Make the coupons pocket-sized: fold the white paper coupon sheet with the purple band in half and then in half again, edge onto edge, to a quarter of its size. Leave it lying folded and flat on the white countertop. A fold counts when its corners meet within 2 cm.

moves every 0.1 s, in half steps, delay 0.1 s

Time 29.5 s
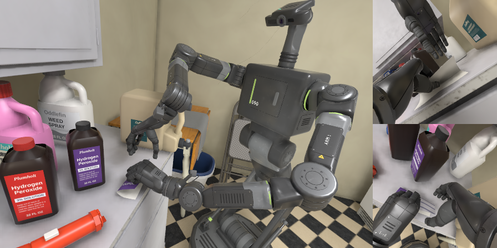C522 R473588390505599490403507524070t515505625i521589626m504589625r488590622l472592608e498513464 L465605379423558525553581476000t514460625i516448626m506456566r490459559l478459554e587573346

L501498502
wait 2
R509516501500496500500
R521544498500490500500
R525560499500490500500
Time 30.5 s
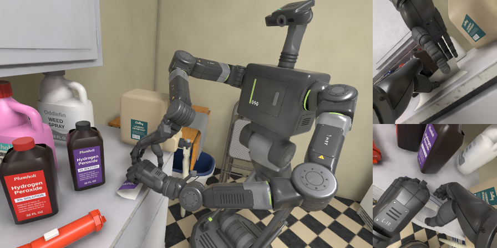C522 R477602389505599491402507519070t515505625i521589626m504589625r488590622l472592608e497522462 L465605378423558525553581476000t514460625i516448626m506456566r490459559l478459554e586573346

R499530503
R499520503
hold
R503508503500500500500 L501494502t502493498i501506498m500500501r500500501
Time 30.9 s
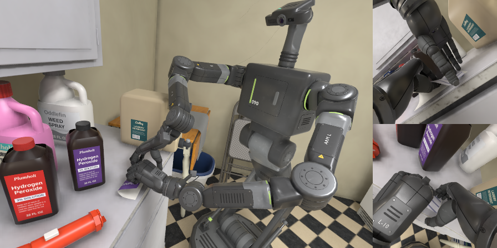C522 R477605389504599491402506519069t515505625i521589626m504589625r488590622l472592608e497525462 L465605379423558525553581476000t514460625i516448626m506456566r490459559l478459554e586573347

L500492500t502495499i501504499m500500504r500501503l501501502
L502488499504500499500t501503499i499496500m500500506r500501505l500501503
R503506503m500501501 L509490496508500499500i499495500m500500506r500500504
Ri499502499 L526490490508500499500t501502499i499494499m500500504r500499503l500500502
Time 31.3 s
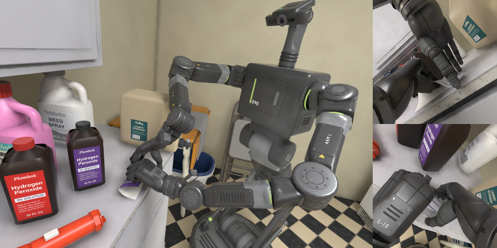C522 R477605389504600491402505519069t515505625i521589626m504589624r488590622l472592608e497525461 L465604378423558527554582478000t515462625i516448626m506457572r490460563l478460556e587572346

L547490483t501502499i499492499r500500502l500500502
Rm500502502 L567488474t500503500
Ri500501500 L580488464t500502500i500497500r500501501
L589486452498500490500t500506501i499495501l501500501
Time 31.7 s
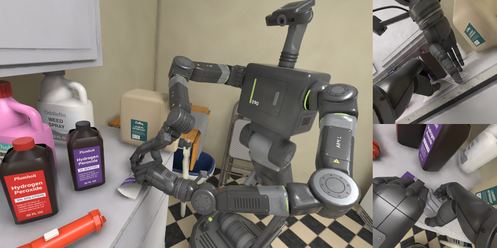C522 R477605389503600491402505519070t515504625i520590625m504589625r488590622l472592608e497525461 L477602373423558528554582480002t515465624i516441625m506456574r490460565l478460558e599572339

Ri501500501 L591484442493502477500t500504500
Rm500502501 L575482445490504470500t500507500i499493500
Ri500499500 L550482452487506467500t500504500i500496500l500501501
L525482464487508467500t500505500i500496500
